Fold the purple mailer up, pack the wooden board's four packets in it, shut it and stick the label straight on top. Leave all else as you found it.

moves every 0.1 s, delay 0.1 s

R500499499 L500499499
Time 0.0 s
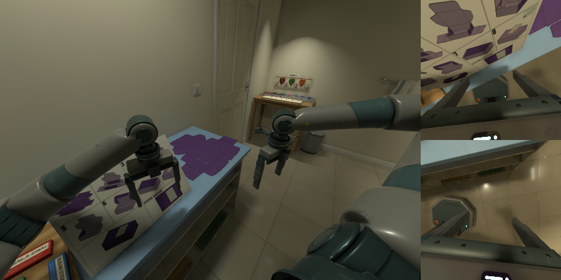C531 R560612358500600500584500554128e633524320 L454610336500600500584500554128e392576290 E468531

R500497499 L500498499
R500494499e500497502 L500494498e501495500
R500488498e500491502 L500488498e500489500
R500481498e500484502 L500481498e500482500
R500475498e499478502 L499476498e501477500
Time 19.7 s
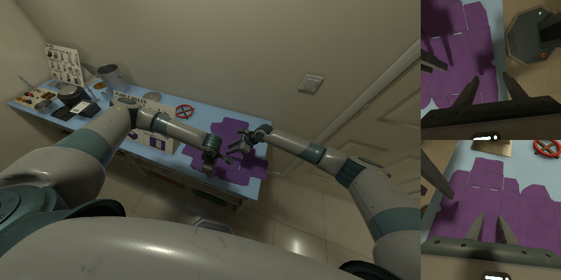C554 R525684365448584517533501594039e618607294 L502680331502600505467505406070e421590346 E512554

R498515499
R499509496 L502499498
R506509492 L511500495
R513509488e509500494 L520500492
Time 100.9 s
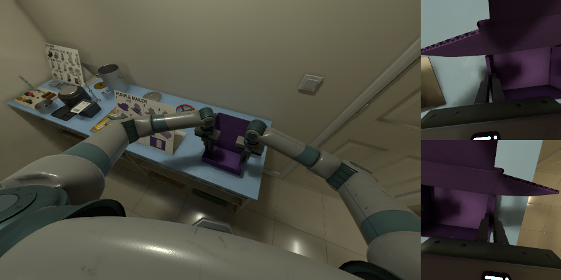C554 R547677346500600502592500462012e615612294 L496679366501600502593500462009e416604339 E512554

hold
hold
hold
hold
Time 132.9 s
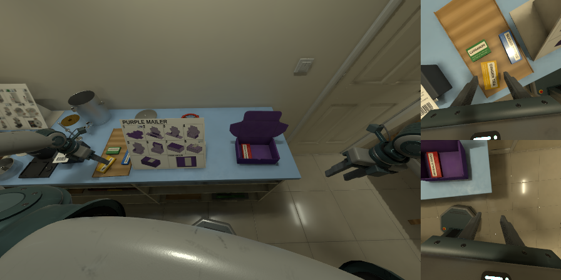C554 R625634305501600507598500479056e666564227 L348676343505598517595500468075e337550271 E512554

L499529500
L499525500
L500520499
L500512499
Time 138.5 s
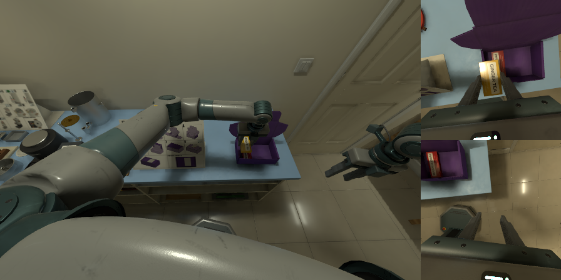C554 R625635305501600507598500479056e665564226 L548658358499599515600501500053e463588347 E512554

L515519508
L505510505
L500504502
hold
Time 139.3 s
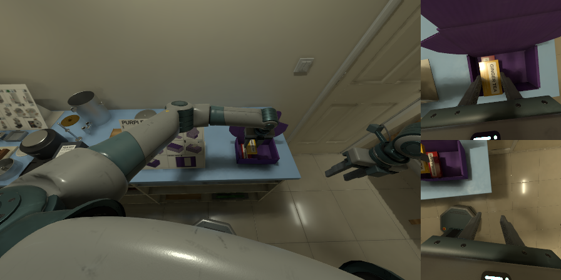C554 R624634305501600507598500479056e665564226 L556666362501598518600500500053e471591344 E512554

hold
hold
L498499499
L497499499
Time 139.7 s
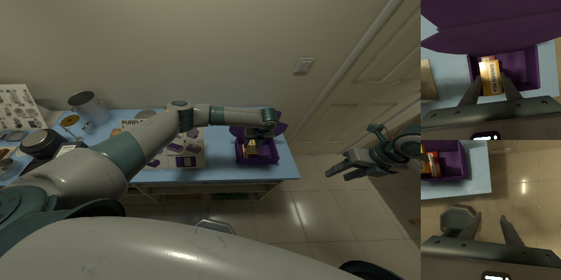C554 R624634305501600507598500479056e665564226 L556666362501598518600500500053e471591344 E512554

hold
hold
hold
hold
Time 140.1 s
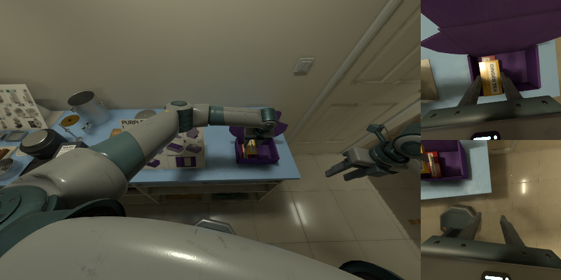C554 R624634305501600507598500479056e665564226 L556666362501598518600500500053e470591344 E512554

L497513506
L495527512
L495541512500501501500
L497545507500501500500
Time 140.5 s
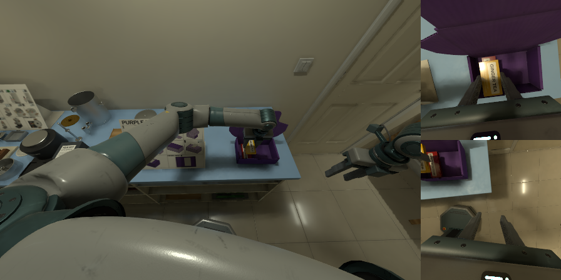C554 R624634305501600507598500479056e665564227 L555669363500598517600500500053e470593343 E512554

L499539502
L500529500
L500517499
L499509500500500500515
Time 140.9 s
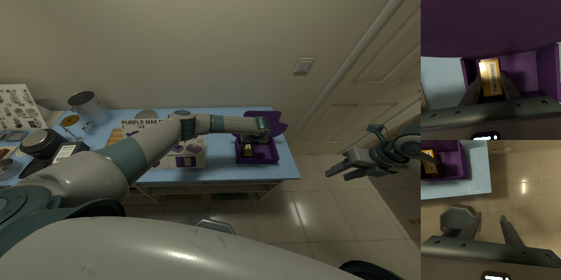C554 R624634305501600507598500479056e665564226 L555683365500599517600500499053e472599339 E512554

L498504500e504499499
hold
hold
hold
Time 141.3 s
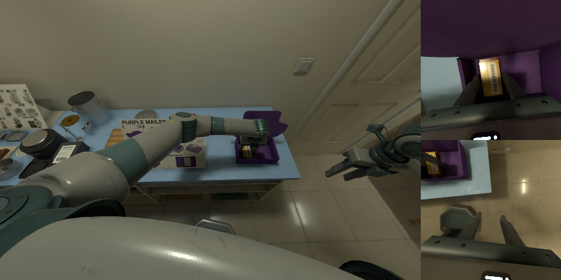C554 R624634305501600507598500479056e665564226 L555685365500599517600500499068e473600339 E512554

hold
L496476497
L492454495
L483438491e477474520
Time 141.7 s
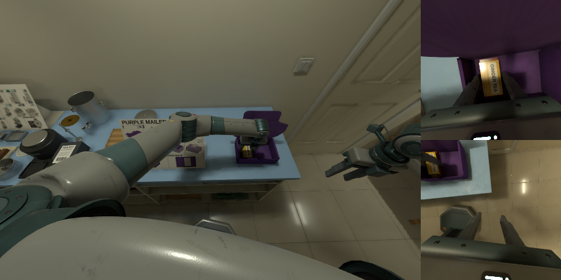C554 R624634305501600507598500479056e665564226 L555684365500599517600500499068e472599339 E512554

L474437487e470473521
L462441484498500500500e462475520
L454445481495500500500e456478518
L447451479494500501500e451481515
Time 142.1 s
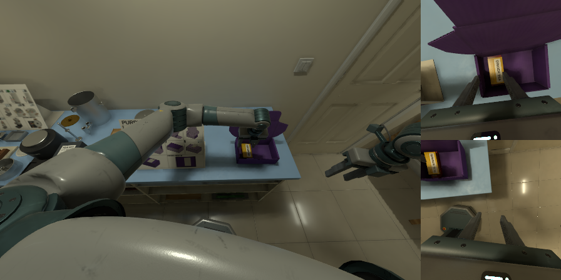C554 R624634305501600507598500479056e665564226 L548665362501599517600500499068e463591346 E512554

L443457477493500501500e449484512
L439462476493500501500e446485509
L437465476493500501500
L435468476493500501500
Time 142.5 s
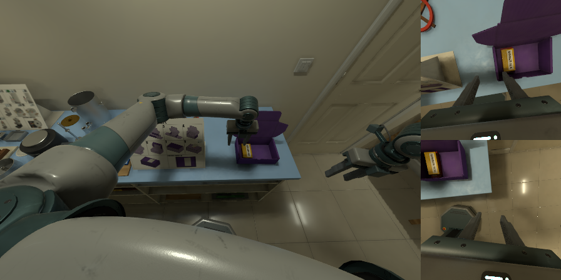C554 R625634305501600507598500479056e665564226 L531650355501599511600499499068e445586350 E512554

L433471476493500501503
L431474477493500501500
L429476479494500501495
L427479482
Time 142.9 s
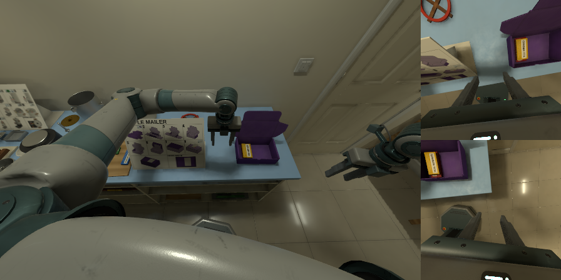C554 R625634305501600507598500479056e666564226 L511641348501600504600499499071e426582350 E512554

L426483486499500501500
L426487490
L425491493502500501497
L425494496502500501500e426484467
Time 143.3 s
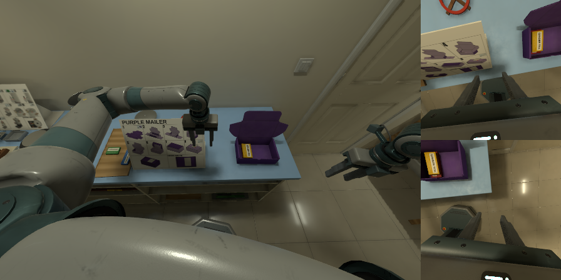C554 R625634305501600507598500479056e666564226 L488635343501600503600499499066e403578345 E512554

L424497498503500501500
L424498499503500500500
L424500500503500500500
L424500500503500500500
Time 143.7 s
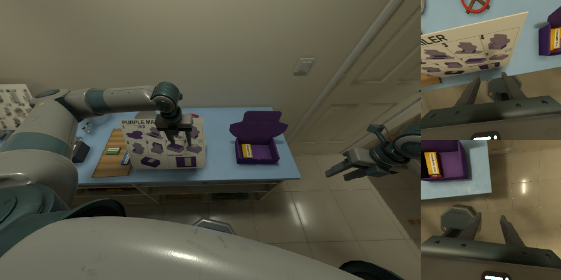C554 R625634305501600507598500479056e666564226 L464633342500600506600500498063e379573333 E512554

L424500500503500501497
L425500500503500501500
L425500500503500501506
L426500500503500500500
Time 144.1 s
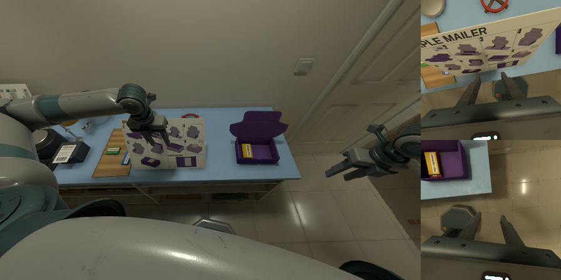C554 R625634305501600507598500479056e666564226 L440634343500600509600500498060e358567313 E512554

L426501500504500500500
L427503500
L428506502504500500500
L429511504506500500500
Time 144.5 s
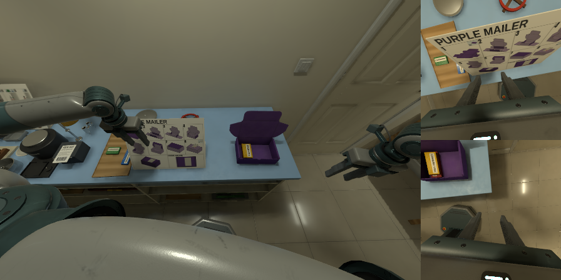C554 R625634305501600507598500479056e666564227 L416634343501599512600500498059e344558290 E512554

L431517506509500500503
L434527510513500500500
L439536512517500500495e492483461
L448546515519500501500
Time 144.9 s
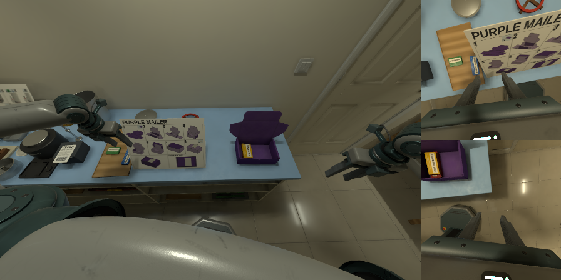C554 R625634305501600507598500479056e666564227 L393640345501598520600499498062e338548272 E512554

L457553516520500500500
L467560516518500500500
L475562514515501500500
L486555511511501500500
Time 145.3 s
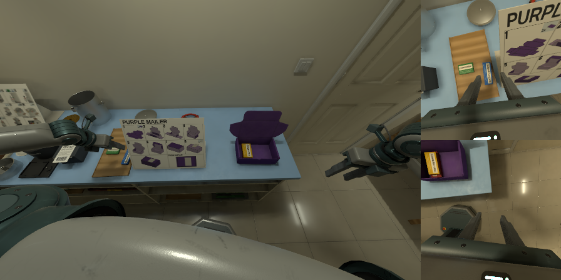C554 R625634305501600507598500479056e666564227 L378656351501592540600500498057e337546267 E512554

L494543508507501499500
L499527505
L500513503503500500500
hold
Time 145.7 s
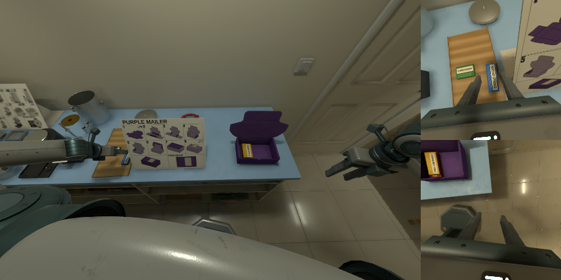C554 R625634305501600507598500479056e666564227 L374672354502587549600500497057e338552272 E512554

L501501500
L501500499
hold
hold
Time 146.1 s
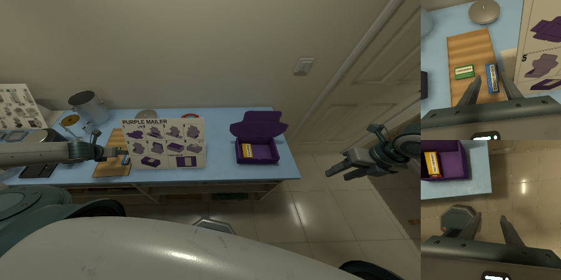C554 R625634305501600507598500479056e666564227 L374673355501586550600500497057e338553274 E512554

hold
hold
L501499499
L502499499
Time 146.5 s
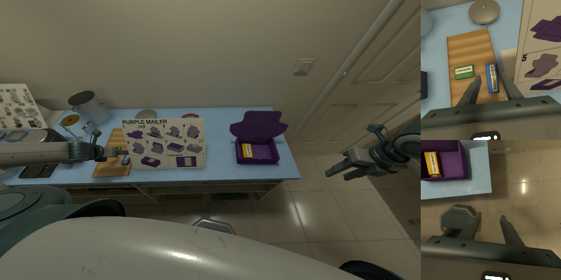C554 R625634305501600507598500479056e666564227 L374673355501587550600500497057e338553273 E512554

hold
hold
hold
L500509499
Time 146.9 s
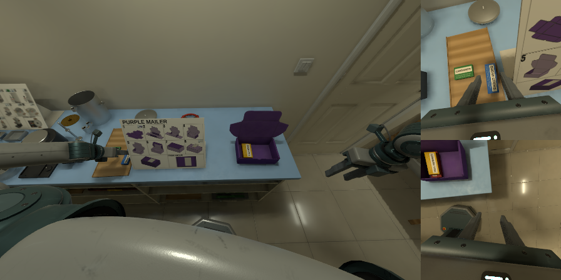C554 R625634305501600507598500479056e666564227 L374673355501587550600500497057e338553274 E512554

L501519499
L501528499
L501529499
L501525499
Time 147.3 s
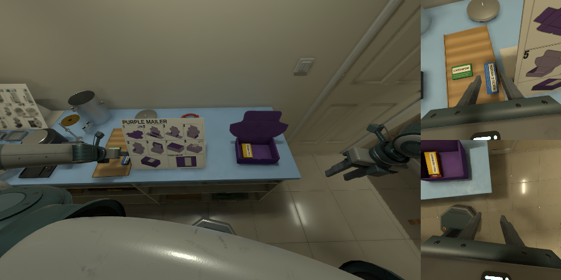C554 R625634305501600507598500479056e666564227 L374678355501587550600500497057e339556276 E512554

L501520498
L501512498
hold
hold
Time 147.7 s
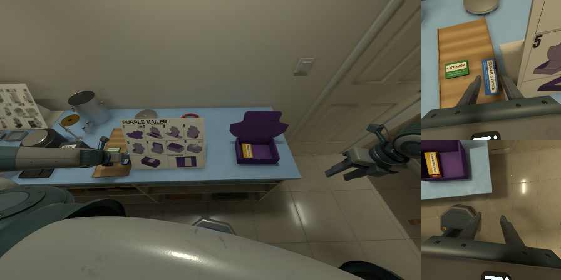C554 R625634305501600507598500479056e666564227 L375685355501586550600500497057e340560280 E512554

L500500499500500500473
hold
hold
hold
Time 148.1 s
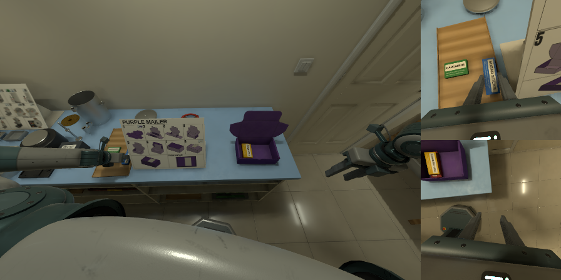C554 R625634305501600507598500479056e666564227 L375686355501587550600500497039e340561280 E512554

hold
hold
L498476496
L496453493499500500500
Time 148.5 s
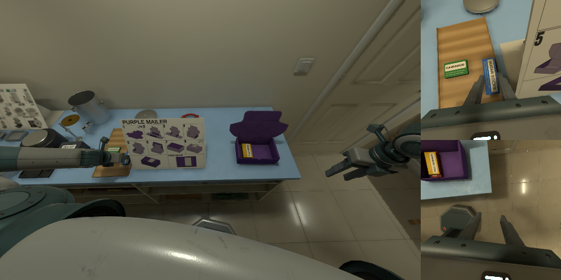C554 R625634305501600507598500479056e666564227 L375686355501587550600500497039e340561280 E512554

L494436490496500500500
L495432488493500500500
L496434487489500500500
L497436488485500500500
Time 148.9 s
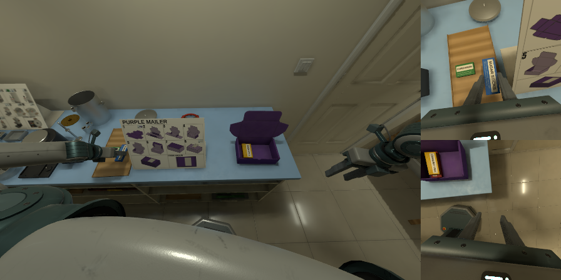C554 R625634305501600507598500479056e666564227 L373670352501588547600500498039e337551271 E512554

L501437487481500500500
L507436486479500500500
L520438483478500499500
L537445482479500499500
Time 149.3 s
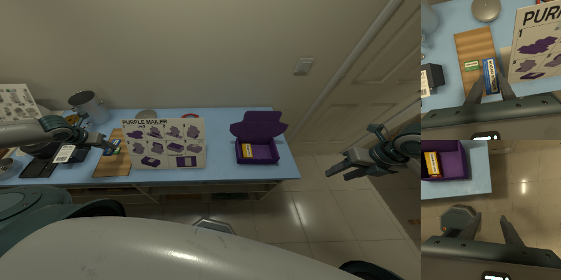C554 R625634305501600507598500479056e666564227 L372649349500595530600501499039e336542264 E512554

L553456483480500500500
L563470486481500501500
L569481490485500501500
L572489493490500500500
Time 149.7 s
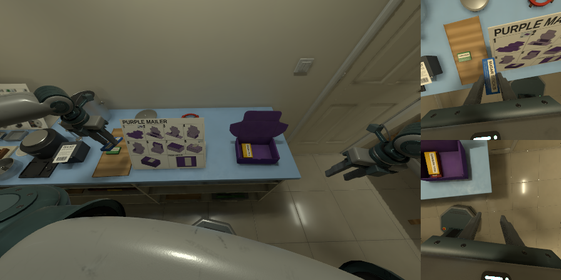C554 R625634305501600507598500479056e666564227 L386634344500600509600500499039e337546271 E512554

L574493495
L574496495e525532558
L575498495
L575500497
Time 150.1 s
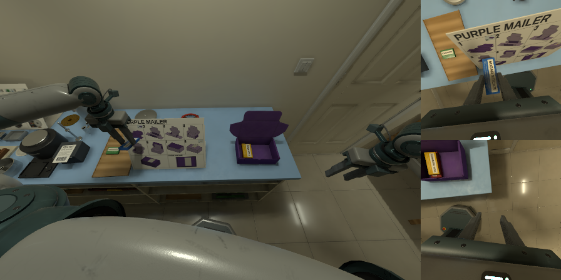C554 R625634305501600507598500479056e666564227 L410631342500600500600500499039e343558289 E512554

L575500499e543530565
L575499500e550527566
L574497500
L574496500
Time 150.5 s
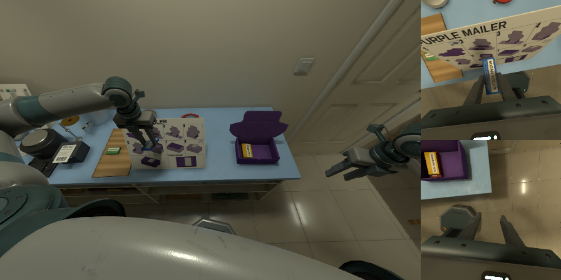C554 R625634305501600507598500479056e666564227 L434631342500600500600500499039e355567310 E512554

L574497500
L575499500
L575500499
L576501497e575511546
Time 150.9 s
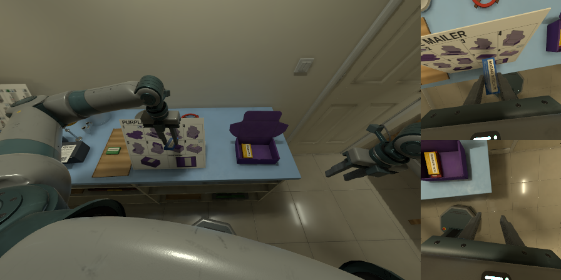C554 R625634305501600507598500479056e666564226 L458630342500600500600500499039e375575329 E512554

L576501495e575499543
L575502496e575490539
L574504498502500499500e574493532
L572507502504500499500
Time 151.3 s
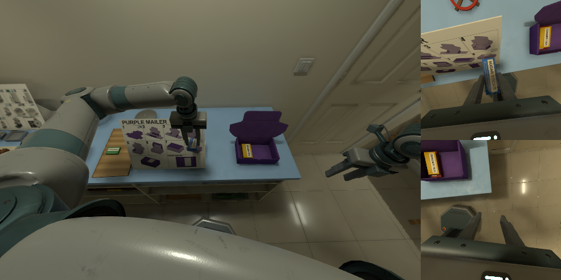C554 R625634305501600506598500479056e666564226 L483631341499600500600501499039e399577344 E512554

L571510505507500499500
L571513508511500499500
L571517510514500499500
L570521512516500499500
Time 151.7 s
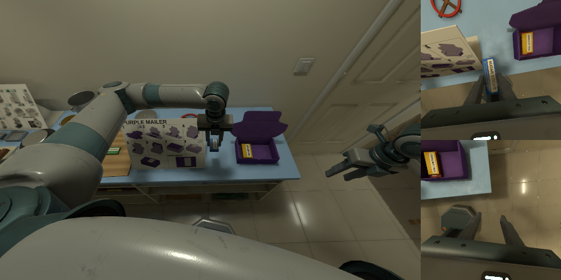C554 R625634305501600507598500479056e666564226 L507634343499600505600501499039e424578351 E512554

L569523514517500498500
L568525515517500498500e569510495
L567525516517500498500e568507492
L566525516516500499500
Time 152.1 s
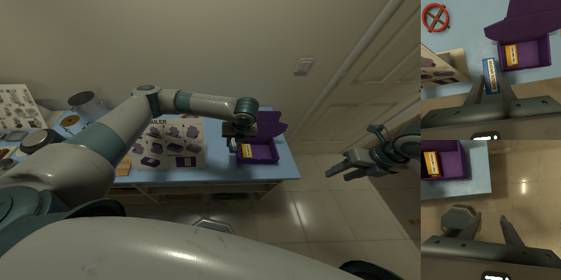C554 R625634305501600507598500479056e665564226 L530642347500597523600501499039e447581352 E512554

L566524517516501499500
L565525516516501499500
L564527516515501499500
L563531516513501498500
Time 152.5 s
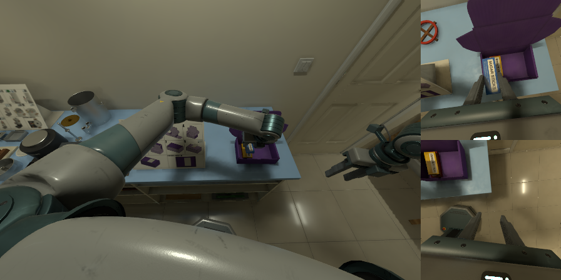C554 R625634305501600507598500479056e665564226 L551650353499592539600501499039e469584347 E512554

L555533516509500498500
L541533513
L526526510503501499500
L513517506
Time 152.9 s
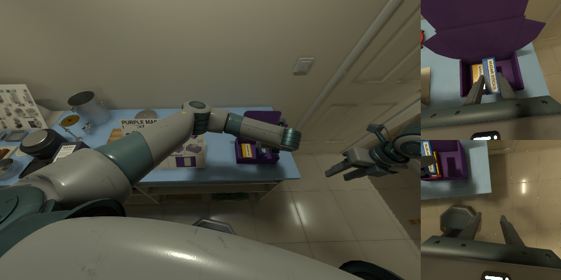C554 R624634305501600507598500479056e665564227 L570661358500587549600500500039e487589338 E512554

L505508503
L500503501
hold
hold
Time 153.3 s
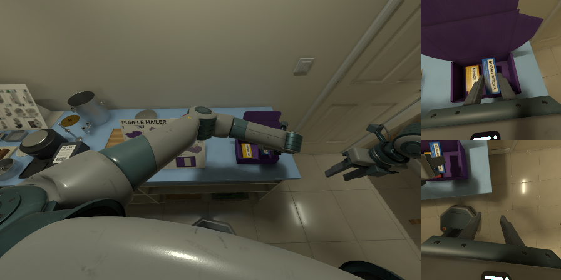C554 R624634305501600507598500479056e665564227 L574665360501587550600500499039e490591336 E512554

hold
hold
hold
L498499500
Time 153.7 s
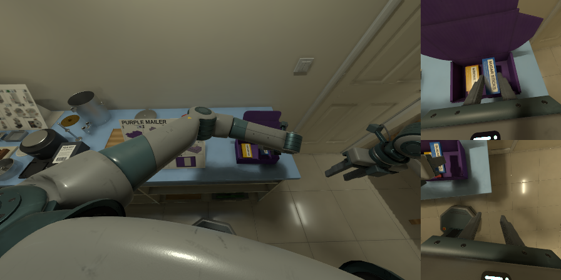C554 R624634305501600507598500479056e665564227 L574665360501587550600500498039e490591336 E512554

L497499500
hold
hold
hold
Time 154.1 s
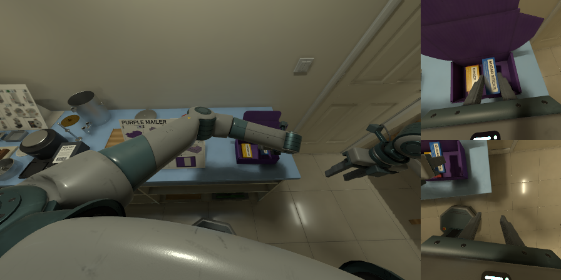C554 R624634305501600507598500479056e665564227 L574666360501587550600500498039e490591336 E512554

L498516505
L498533509500499500500
L499548509
L500550504
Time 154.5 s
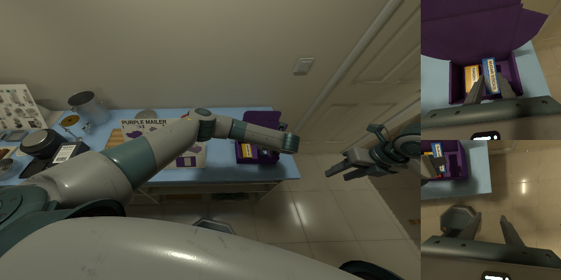C554 R624634305501600507598500479056e665564227 L573670361500587550600500499039e490593335 E512554

L500543500
L499532498e507515486
L499519499e506507491
L499510499500500500516
